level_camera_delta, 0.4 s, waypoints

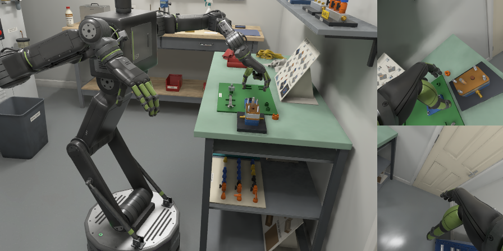R -135 352 826, 0 100 -1, 92 -1 -39, 96, tips 15 -12 123, 21 106 124, 4 106 125, -13 107 122, -28 104 102. L 304 479 1368, 0 100 1, -99 0 14, 75, tips 15 -2 125, 24 -91 126, 6 -92 125, -10 -40 66, -21 -39 60. Base. Camera 1489, 1 44 90, 100 -2 0

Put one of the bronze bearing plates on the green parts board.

R500501499500500500500 L490500434499500499499t500501500i500500500m500500500r500500500l500500499 B500500500
